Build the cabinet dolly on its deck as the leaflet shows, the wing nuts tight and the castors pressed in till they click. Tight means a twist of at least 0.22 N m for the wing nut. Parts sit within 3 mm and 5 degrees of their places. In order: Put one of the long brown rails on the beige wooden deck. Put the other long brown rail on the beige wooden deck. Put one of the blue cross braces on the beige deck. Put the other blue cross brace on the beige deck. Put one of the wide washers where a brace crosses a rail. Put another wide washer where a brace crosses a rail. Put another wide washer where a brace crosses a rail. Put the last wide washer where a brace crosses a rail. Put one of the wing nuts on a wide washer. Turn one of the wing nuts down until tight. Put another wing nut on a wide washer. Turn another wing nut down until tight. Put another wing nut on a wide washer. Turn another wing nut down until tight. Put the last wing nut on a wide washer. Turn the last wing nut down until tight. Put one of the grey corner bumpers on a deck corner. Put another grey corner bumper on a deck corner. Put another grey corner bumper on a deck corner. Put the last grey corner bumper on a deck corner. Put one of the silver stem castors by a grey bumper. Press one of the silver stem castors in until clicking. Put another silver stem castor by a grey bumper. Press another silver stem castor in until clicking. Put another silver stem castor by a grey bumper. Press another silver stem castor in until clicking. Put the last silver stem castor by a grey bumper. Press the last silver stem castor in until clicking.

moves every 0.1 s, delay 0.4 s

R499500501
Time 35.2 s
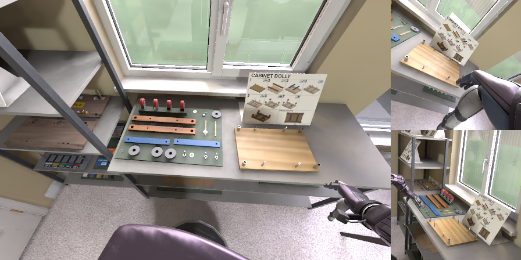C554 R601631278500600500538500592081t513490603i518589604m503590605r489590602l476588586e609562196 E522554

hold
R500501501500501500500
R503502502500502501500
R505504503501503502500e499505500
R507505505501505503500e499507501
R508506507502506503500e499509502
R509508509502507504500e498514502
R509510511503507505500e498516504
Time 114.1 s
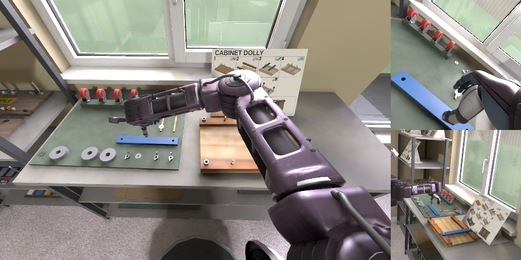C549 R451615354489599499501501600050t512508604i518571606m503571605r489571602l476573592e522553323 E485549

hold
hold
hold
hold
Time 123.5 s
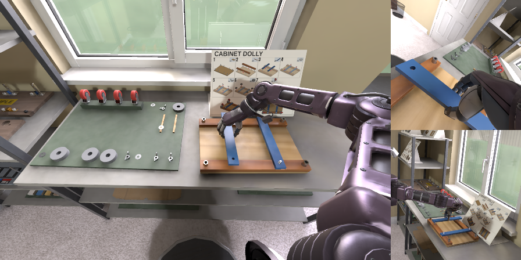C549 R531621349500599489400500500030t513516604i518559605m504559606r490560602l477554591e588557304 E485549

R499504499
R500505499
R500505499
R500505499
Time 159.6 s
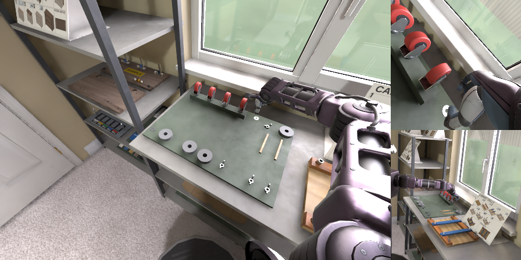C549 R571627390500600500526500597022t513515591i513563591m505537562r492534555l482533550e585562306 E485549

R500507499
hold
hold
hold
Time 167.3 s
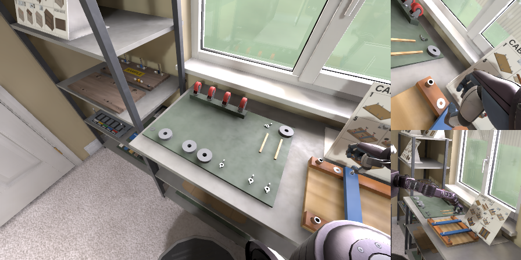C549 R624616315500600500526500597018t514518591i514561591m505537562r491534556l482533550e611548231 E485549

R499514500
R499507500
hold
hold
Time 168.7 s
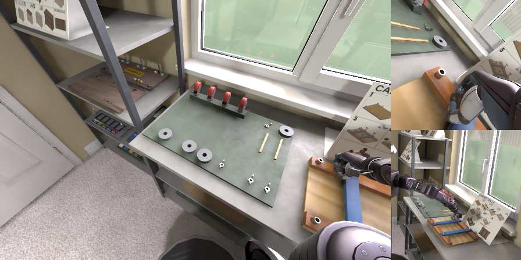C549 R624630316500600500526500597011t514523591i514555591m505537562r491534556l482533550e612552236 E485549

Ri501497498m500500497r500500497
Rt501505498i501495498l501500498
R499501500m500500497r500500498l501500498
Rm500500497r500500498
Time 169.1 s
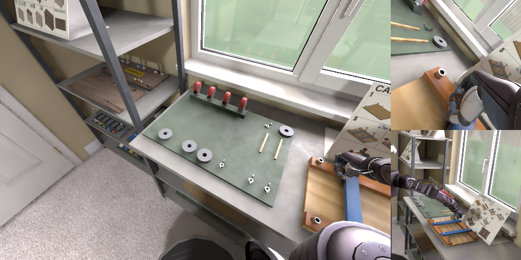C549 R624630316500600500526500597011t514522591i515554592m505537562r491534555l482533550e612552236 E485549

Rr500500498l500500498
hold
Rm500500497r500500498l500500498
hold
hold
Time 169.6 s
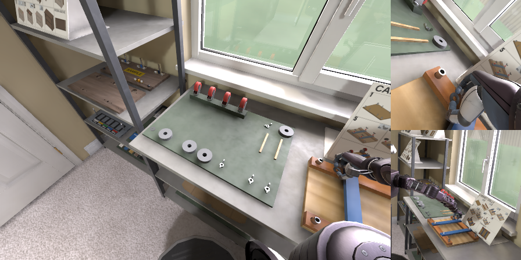C549 R624630316500600500526500597010t515523591i515554592m505537557r491533552l482533547e612552236 E485549

R499489500
R499478500r500501499l500501499
R501470499
R504469497
R513478492e497492488
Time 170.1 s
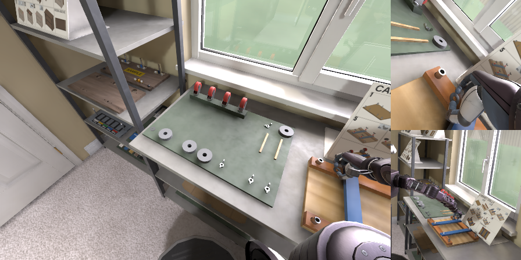C549 R624630316500600500526500597010t515523591i515554592m505537554r491533550l482533545e612551236 E485549

R521488487e498500490
R522495487500501501500m500501500r500501499l500501500e498501491
R516499490e499502495
R508500496
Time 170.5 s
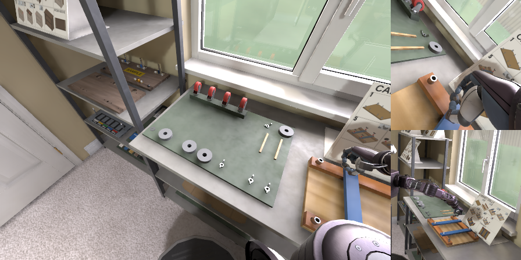C549 R625618315500600500526500597010t515523591i515554592m505537554r492534549l482534544e611547231 E485549

hold
hold
R498500500
hold
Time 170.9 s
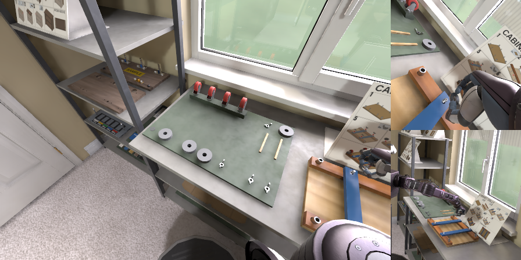C549 R633617310499600500527500596011t515523591i515554592m505538554r492535548l482535544e610547228 E485549

hold
hold
R495506503500499499500
R491512506
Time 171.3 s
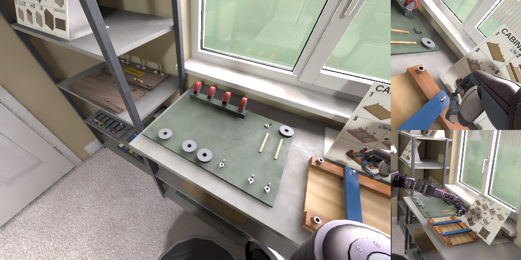C549 R634617310499600500526500596011t515523591i515554592m505538554r492535548l482535544e610547228 E485549

R491514506
R495512503
R497508501
hold
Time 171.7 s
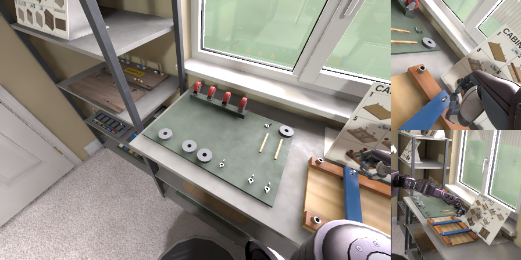C549 R632619311500600500526500597011t515523591i515554592m505538554r492535548l482535544e610547230 E485549

hold
hold
R499500500
R499502500
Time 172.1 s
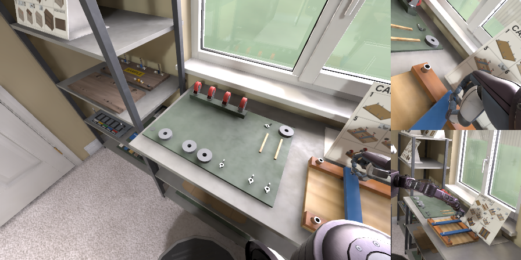C549 R631623311500600500526500597011t515523591i515554592m505538554r492535548l482535544e611548231 E485549

R499504501
R499505501
R499506500
R499498500
hold
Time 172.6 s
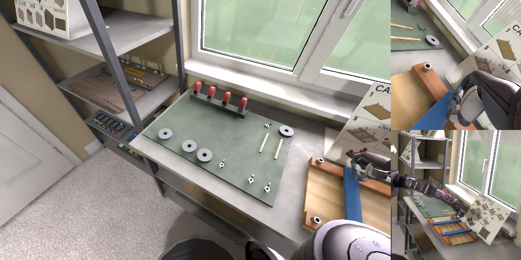C549 R631624312500600500526500597011t515523591i515554592m505538554r492535548l482535544e611548232 E485549

hold
hold
hold
hold
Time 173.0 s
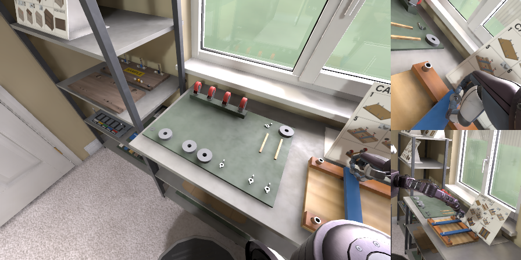C549 R631624312500600500526500597010t515523590i515554592m505538554r492535548l482535544e611548232 E485549

Rt499502499i500496499
R500500501m500499501r500500501l501499501
R499500501m500499502r500500502
R498500501
Rm500500502l500500501
R497500500
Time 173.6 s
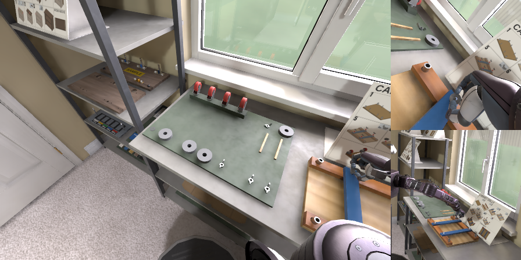C549 R631624312500600500526500597010t515523590i515554592m505538554r492535548l482535544e611548232 E485549

R497500499
R498500498
R500500499
hold
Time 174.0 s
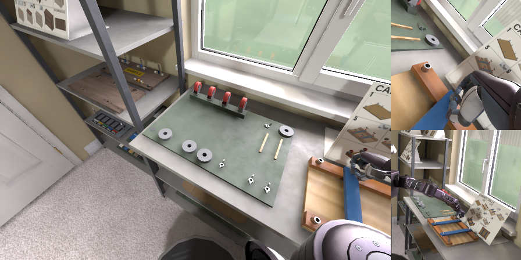C549 R631624312500600500526500597009t514524590i515554592m505537557r492535550l482534546e611548232 E485549

R501500500
hold
R500501501
R500501502
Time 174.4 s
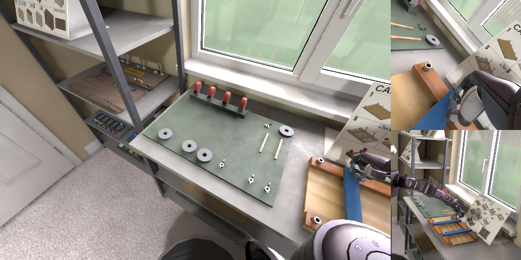C549 R631624311500600500526500597009t514524590i515554592m505537557r492535550l482534546e611548232 E485549

R499500501t500502499i501496498
R498500500
Rm500500499
Rt500501499
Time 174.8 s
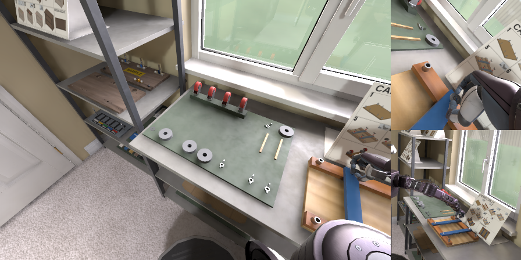C549 R632624312500600500526500597009t515524590i515554592m505537557r492535550l482534546e611548232 E485549

hold
Rm500500501
hold
R499502500
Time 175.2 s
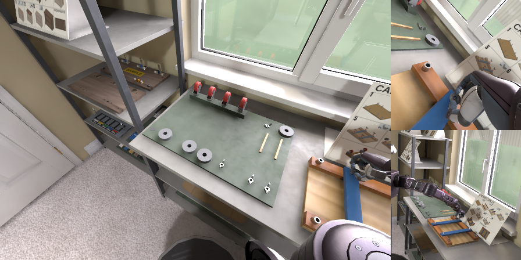C549 R631624312500600500526500597009t515524590i515554592m505537556r492535550l482534546e611548232 E485549

R499504500
R499506500
R499499500
hold
Ri500497500
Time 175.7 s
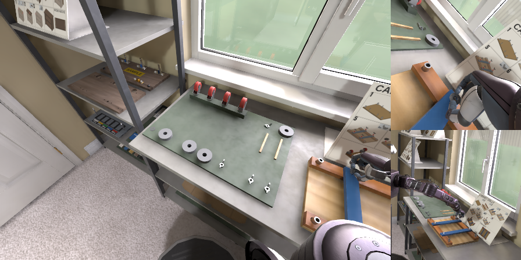C549 R631624312500600500526500597009t515523590i515554591m505537557r492535550l482534546e611548232 E485549

hold
hold
hold
hold
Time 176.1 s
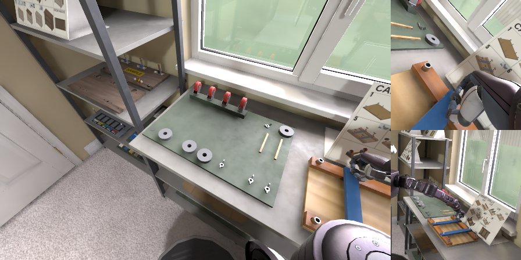C549 R631624312500600500526500597009t515523590i515553591m505537557r492535550l482534546e611548232 E485549

hold
R498501501
R498503501
R499504501
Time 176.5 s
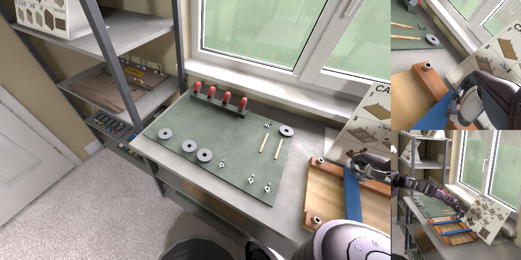C549 R631624312500600500526500597009t515524590i515553592m505537557r492535550l482534546e611548232 E485549

R499505501
R499504501
R498504500
R498503500
hold
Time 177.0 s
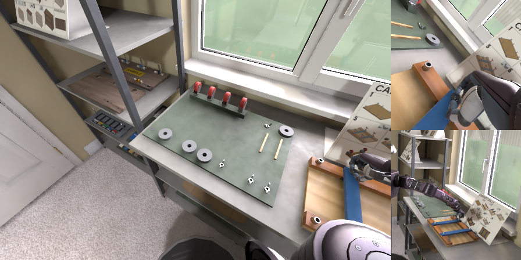C549 R631625312500600500526500597009t515524590i515553592m505537557r492535550l482534546e611548233 E485549

hold
hold
Ri500499499
Rt499500500i500499500
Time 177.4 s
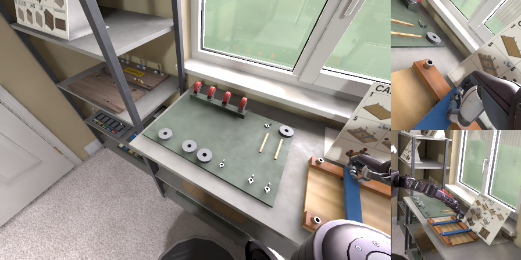C549 R631627312500600500526500597009t515524590i515553592m505537557r492535550l482534546e611549234 E485549

Rt500498500i500502500
Rt500495501i500505500
Rt500493501i499509500m500500501r500500501l500500501
Rt500496500i499507500m500500503r500500502l500499502
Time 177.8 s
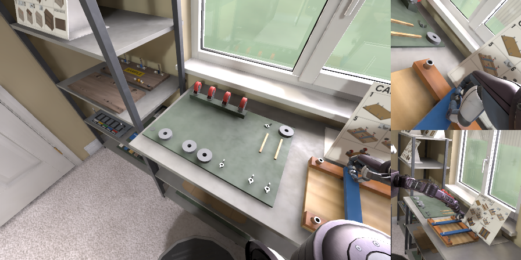C549 R631627312500600500526500597009t515524590i515553592m505537557r492535550l482534546e611549234 E485549

Ri499504500m500500504r500500503
Rr500500502l501499502
Rm500500502r500500502l501499502
Rl500500501
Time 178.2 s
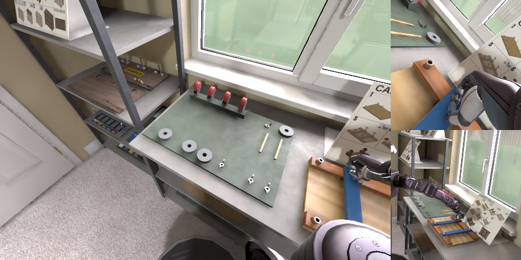C549 R631627312500600500526500597017t514518591i514559592m505537558r492535551l482534546e611549234 E485549

Rm500500501r500500501l500500501
Rr500500501l500500501
hold
R499493501r500499501
R498479501
R491472502t499497500i500502500
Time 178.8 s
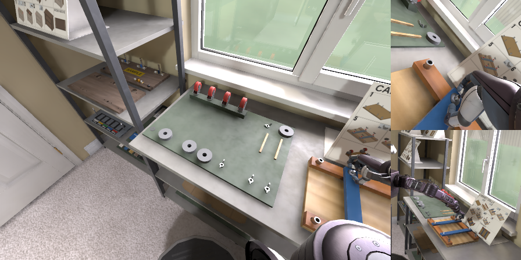C549 R631627312500600500526500597019t514518590i514561592m505537562r492535554l482533549e611549234 E485549

R480474505500498500500
R465483511500496500500e500498500
R449493517500494500500e502503506
R437499520500492500500e503508514
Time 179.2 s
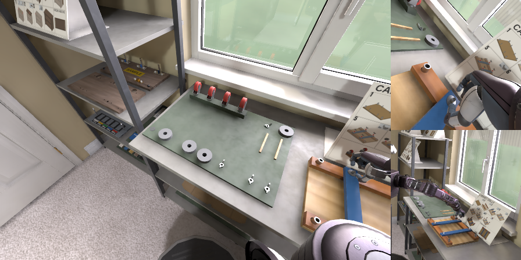C549 R630620312500600500526500597019t514517590i514562592m505537562r492534555l482532550e611546231 E485549

R432502521500492500500e504513520
R432503521500492500500
R433502522500492500500
R432502521499492500500
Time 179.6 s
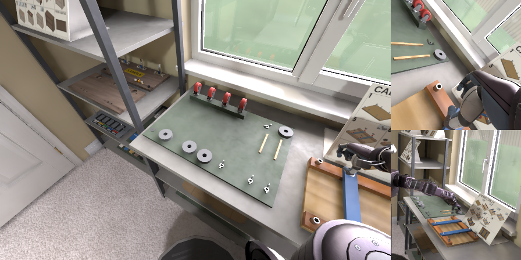C549 R612617318500600500518500598023t513515590i514563592m505537562r492534555l482532550e611547233 E485549

R432502521500492501500
R432502521500492501500
R433503520500492500500
R433502520500491500500
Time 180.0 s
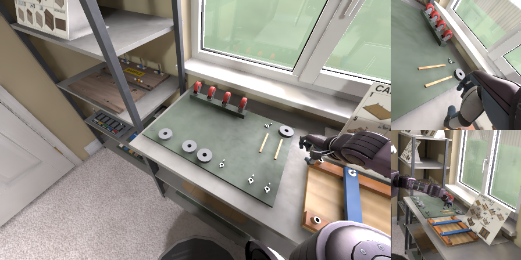C549 R584617327501600500507500600023t513515590i514563592m505537562r492534555l482532550e613552247 E485549

R433502521500491500500
R434502521500492500500
R433502520500492500500e463505562
R433502520500492501500
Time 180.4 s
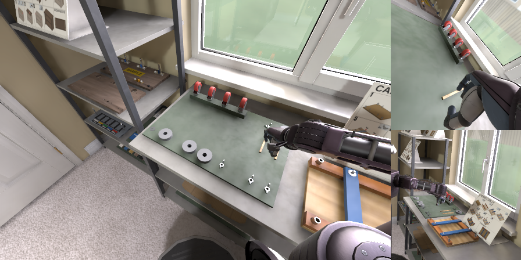C549 R556618335501600500495500600023t513515590i514563592m505537562r492534555l482532550e609555271 E485549

R433501520501492501500
R434503519500492500500
R434502519500492500500
R433501520501492500500e446504535
